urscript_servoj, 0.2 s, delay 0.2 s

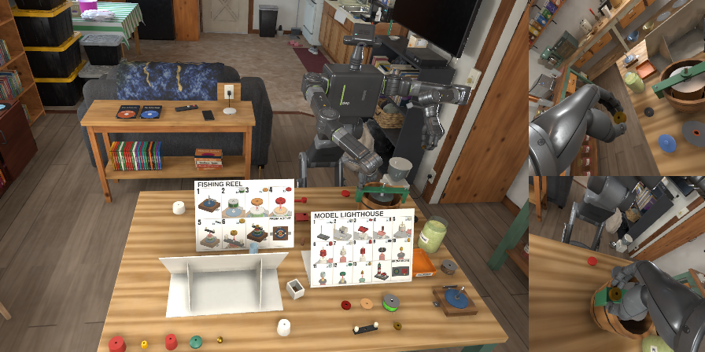R joints 81 4 -89 27 117 -105 -124, 507 -67 207, -1 1 -100, -86 51 1, 33, tips 15 23 125, 24 71 126, 7 71 125, -10 40 66, -21 39 60. L joints 96 62 -84 126 64 -84 67, 422 246 354, 2 1 -100, -100 -5 -2, 19, tips 15 -28 124, 23 -63 125, 6 -62 125, -10 -43 56, -22 -42 51. Torso joints 381. Base. Camera 1710 -743 1161, -80 15 -58, 14 99 6
servoj([1.4221, 0.0683, -1.5523, 0.4781, 2.0495, -1.8270, -2.1631]) # right
rq_move(167) # right
set_thumb([0.015, 0.023, 0.125]) # right
set_index([0.024, 0.071, 0.126]) # right
set_middle([0.007, 0.071, 0.125]) # right
set_ring([-0.010, 0.040, 0.066]) # right
set_little([-0.021, 0.039, 0.060]) # right
servoj([1.6762, 1.0754, -1.4589, 2.1994, 1.1197, -1.4642, 1.1751]) # left
rq_move(204) # left
set_thumb([0.015, -0.028, 0.124]) # left
set_index([0.023, -0.063, 0.125]) # left
set_middle([0.006, -0.062, 0.125]) # left
set_ring([-0.010, -0.043, 0.056]) # left
set_little([-0.022, -0.042, 0.051]) # left
set_torso([0.381])
set_base([0.000, 0.000, 0.0000])

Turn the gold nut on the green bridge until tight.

servoj([1.4239, 0.0705, -1.5504, 0.4769, 2.0497, -1.8243, -2.1566]) # right
rq_move(237) # right
set_thumb([0.015, 0.032, 0.125]) # right
set_index([0.024, 0.062, 0.126]) # right
set_middle([0.007, 0.063, 0.126]) # right
servoj([1.6760, 1.0763, -1.4588, 2.1987, 1.1202, -1.4637, 1.1743]) # left
rq_move(244) # left
set_thumb([0.016, -0.042, 0.120]) # left
set_index([0.022, -0.055, 0.123]) # left
set_middle([0.006, -0.057, 0.123]) # left
set_little([-0.022, -0.041, 0.051]) # left
set_base([0.000, 0.000, -0.0002])
